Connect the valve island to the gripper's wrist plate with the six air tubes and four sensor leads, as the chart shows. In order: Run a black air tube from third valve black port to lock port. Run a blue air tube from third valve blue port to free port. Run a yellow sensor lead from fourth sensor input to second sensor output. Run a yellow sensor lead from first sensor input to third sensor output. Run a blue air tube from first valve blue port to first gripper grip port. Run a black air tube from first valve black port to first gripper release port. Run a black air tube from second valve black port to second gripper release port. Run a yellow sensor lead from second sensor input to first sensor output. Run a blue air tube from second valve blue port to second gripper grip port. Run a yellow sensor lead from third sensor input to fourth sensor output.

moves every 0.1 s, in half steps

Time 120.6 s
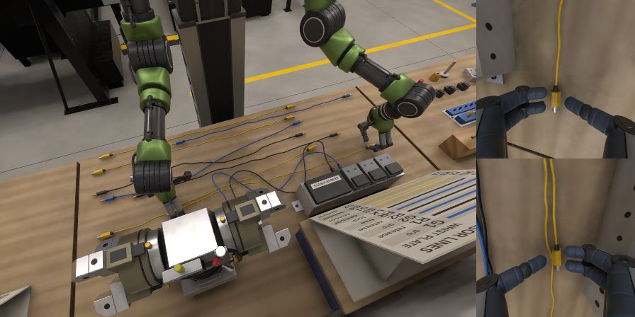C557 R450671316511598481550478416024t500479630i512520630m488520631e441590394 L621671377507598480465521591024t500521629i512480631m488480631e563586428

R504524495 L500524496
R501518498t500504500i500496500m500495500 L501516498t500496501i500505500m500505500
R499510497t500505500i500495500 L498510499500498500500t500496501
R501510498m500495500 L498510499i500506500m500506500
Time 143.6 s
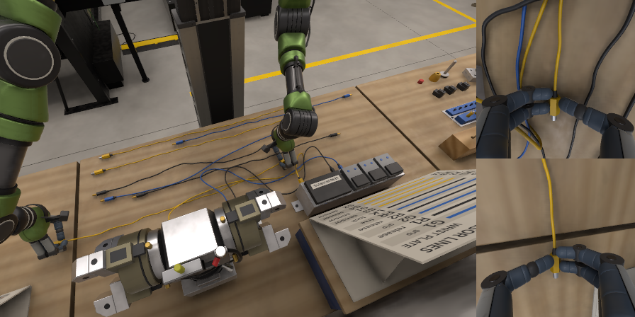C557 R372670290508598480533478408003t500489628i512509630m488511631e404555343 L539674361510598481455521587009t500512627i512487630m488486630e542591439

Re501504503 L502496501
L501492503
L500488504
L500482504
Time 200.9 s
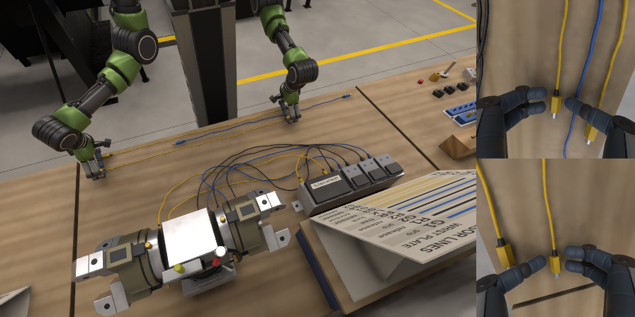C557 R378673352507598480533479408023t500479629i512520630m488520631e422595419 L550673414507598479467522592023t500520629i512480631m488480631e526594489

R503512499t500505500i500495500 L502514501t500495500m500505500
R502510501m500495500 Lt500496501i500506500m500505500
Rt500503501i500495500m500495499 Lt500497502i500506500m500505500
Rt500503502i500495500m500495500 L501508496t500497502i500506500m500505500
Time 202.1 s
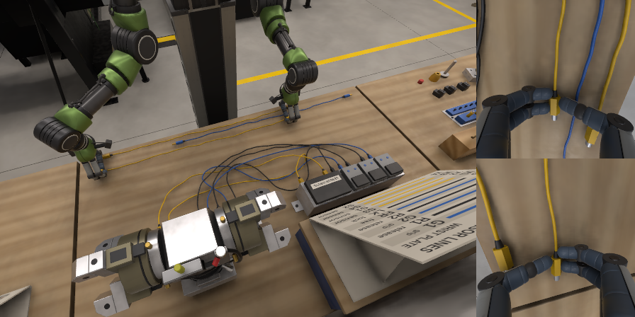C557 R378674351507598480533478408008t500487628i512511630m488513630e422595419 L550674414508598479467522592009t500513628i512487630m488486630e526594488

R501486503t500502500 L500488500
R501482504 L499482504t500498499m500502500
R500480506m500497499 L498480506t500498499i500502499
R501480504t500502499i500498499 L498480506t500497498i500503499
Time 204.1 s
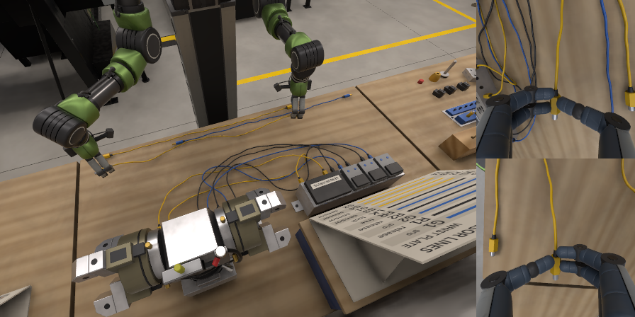C557 R396654343511599489566484427003t500490627i512510630m488512631e425595419 L553654400503594465509534594004t500510627i512490631m488488631e528594487

R583456460507446505500 L514456433499560485500
R583462460507444505500i500490494m500488492 L513462435504562484500
R583470460504444506500 L511470434510560484500
R584476460504444506500 L512476432514560484500i500508495m500508496
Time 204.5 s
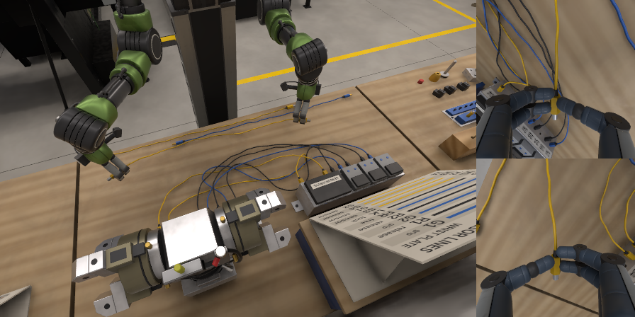C557 R410648335510599497588490453003t500490627i512510630m488512631e427595415 L555648387499595468545529584004t500510627i512490631m488488631e531596477

R589482460504442506500 L513482428520556486500t500492496i500509494m500509495
R590488456504440506500 L514488426526554488500t500491495i500510493
R592498457504438508500 L513498424531550492500t500490494i500511493m500511494
R595506455502438507500 L513506422534548493500
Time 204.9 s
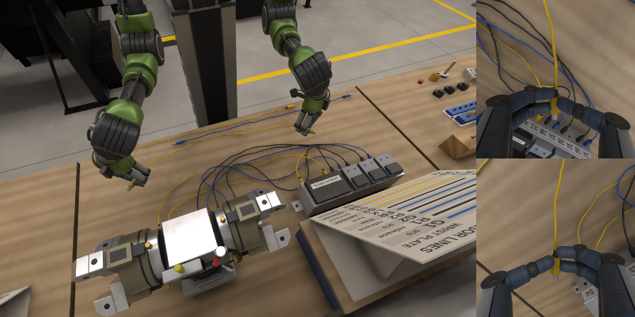C557 R426647328505600503599495488003t500490627i512510630m488512631e430594410 L557647374497599485572513568004t500510627i512490631m488488631e534595459

R595516455501438509500 L514516420534546495500
R595528454499438508500 L514526420530546494500
R597546448499438508500 L515544416520550492500
R596560445499440508500 L516558414512552491500
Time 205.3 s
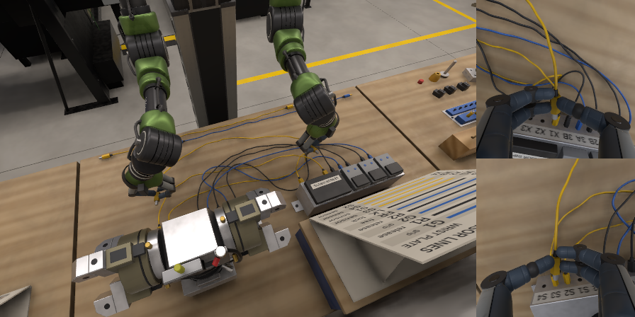C557 R443653318498600504597501526003t500490627i512510630m488512631e436592405 L560653360499600503589500545004t500510627i512490631m488488631e536591438

R580564448498452506500 L514564424505546493500
R561562456497466503500 L513562439501534496500
R537548469497480501500 L510550459499520497500
R520534480 L507534475
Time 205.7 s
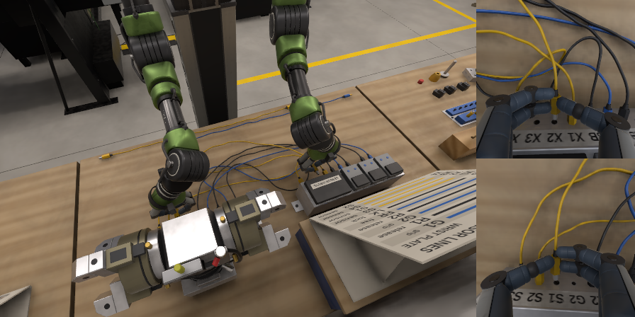C557 R453663311494600503589503545003t500490627i512510630m488512631e442588397 L563663349502600505596496526004t500510627i512490631m488488631e536585426

R509518488498496499500 L505520487496504499500
R504510495498498499500 L502510494
R503502497t500509496i500490493m500487491 L501504496
R501500498 L501500498t500491495i500511492
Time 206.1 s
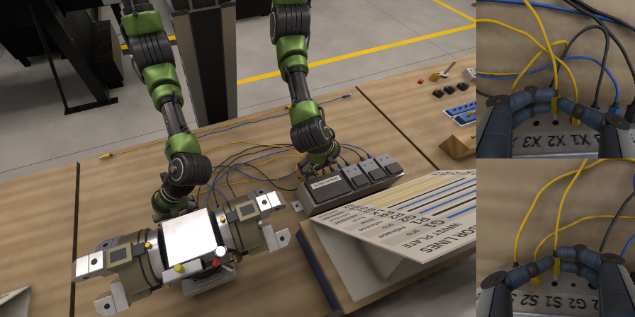C557 R454665309495600503589504546003t500490627i512510630m488512631e443587394 L563666347503600504597496525004t500510627i512490631m488488631e537584423

R501498496
L503498499
hold
hold
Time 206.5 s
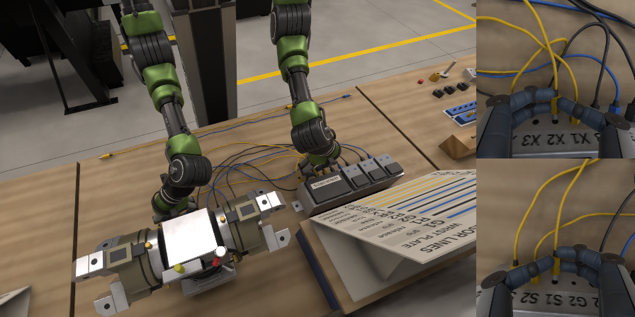C557 R454665309495600503589504546003t500490627i512510630m488512631e443587393 L563666347503600504597496525004t500510627i512490630m488488631e537584422

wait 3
L499498504
Rt500508497
R501498504
hold
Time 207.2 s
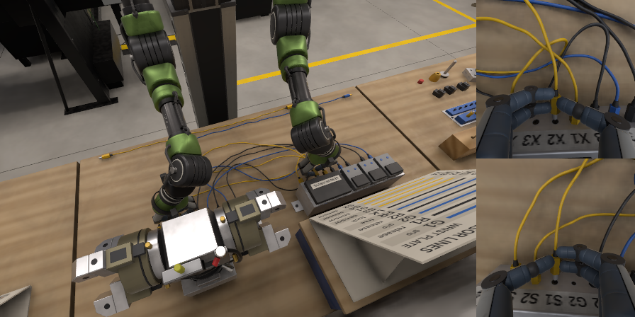C557 R454665309495600503589504546003t500490628i512510630m488512631e443587394 L563666347503600504597496525004t500510627i512490630m488488631e537584423

L499498502
R499498502
hold
R500498500t500511494i500487491m500485488 L500498500502498501500t500489494i500514491m500513492
R501496498502504501500m500484488 L501496498502496501500t500488493i500514490m500513491
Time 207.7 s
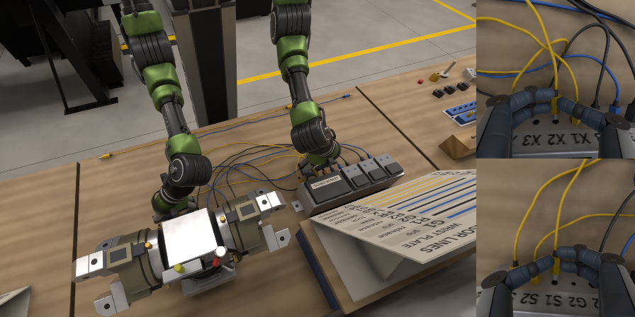C557 R454665309495600503589504546003t500490628i512510630m488512631e443587394 L563665347502600504596496526004t500510627i512490630m488488631e537583422

R502496494t500512494i500486491 L501496496502494501500m500514491
R503498492502504501500 L502498494
R503498492 L503498492
R503498491 L503498492
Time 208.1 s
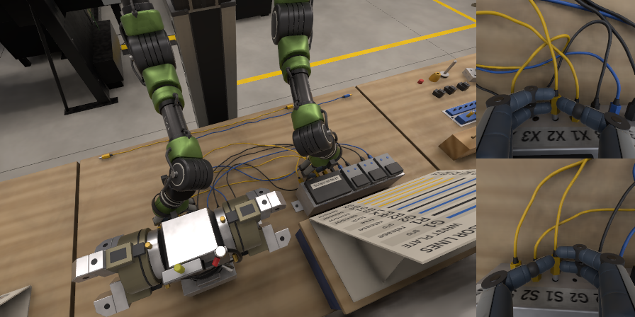C557 R455665307494600504590503544003t500490628i512509631m488512631e444585391 L564665345502600505596496528004t500510627i512490630m488488631e537582419

R505498493 L503498492
R505498491 L503498491
L503496491
R503496492
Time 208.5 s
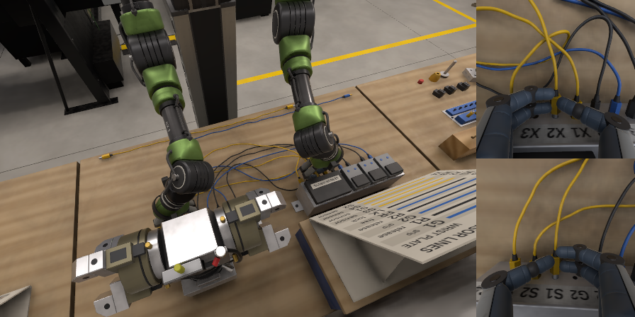C557 R455665306494600504590503544003t500490628i512509631m488511631e445584389 L564665344502600506596496528004t500510627i512490630m488488631e538580417

hold
hold
hold
R506496489 L505496487
R509496482 L507496479
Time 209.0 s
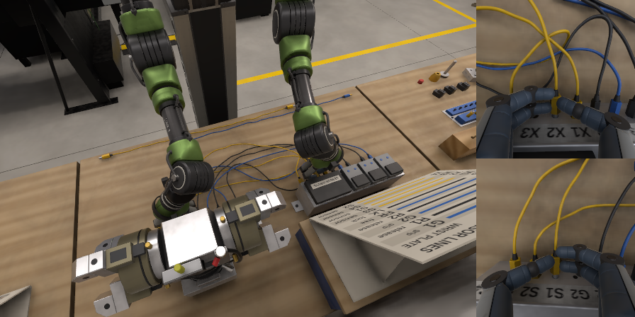C557 R455666306494600504590503544003t500490628i512509631m488512631e445584388 L564665344502600506596496528004t500510627i512490630m488488631e538580416

R509494474 L509496474
R510494472 L510494472
R510494472 L510494472
Rt500511495m500483487
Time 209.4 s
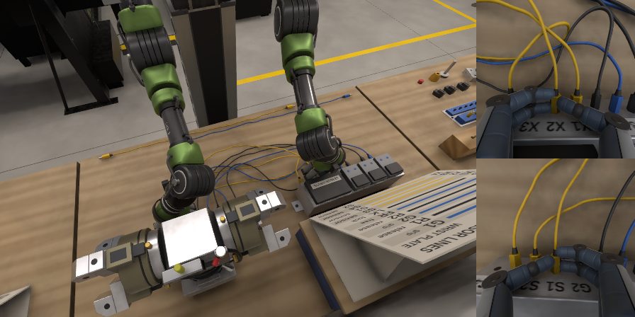C557 R456665304494600505590503544003t500490628i512510631m488512631e447581384 L565665342502600506596496528004t500510627i512490631m488488631e539576412

Rt500514490i500488492m500486491 L507494479t500487491i500513492m500513491
L507494479498500499500
hold
hold
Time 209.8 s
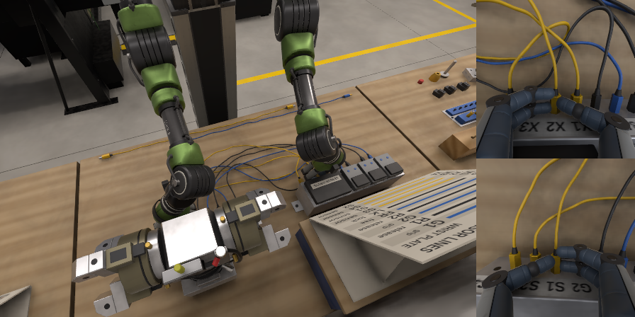C557 R456666303494600505590503544003t500491628i512510631m488512632e447581383 L565666342502600506596496528004t500510627i512490631m488488631e539576411

hold
R505494491 L504494489
R503494499 L499496496
R501496503 L497496501
